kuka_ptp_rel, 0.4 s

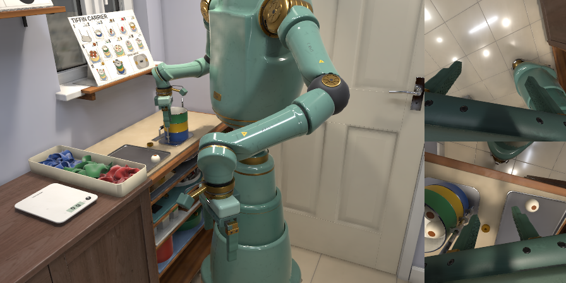R joints -19 37 -6 124 73 -119 -91, 233 -323 934, -4 1 -100, 42 91 -1, 56. L joints 20 62 -30 78 93 -91 30, 383 524 959, 0 0 -100, 0 -100 0, 110. Torso joints 508. Base. Camera 660 1142 1489, -36 -84 -40, -91 41 -3

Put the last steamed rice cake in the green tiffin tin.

R: PTP_REL {A1 11.51, A2 -11.73, A3 -10.88, A4 -16.18, A5 -20.75, A6 10.35, A7 2.67}
L: PTP_REL {A1 -0.05, A2 0.07, A3 0.00, A4 0.15, A5 0.01, A6 -0.01, A7 0.12}
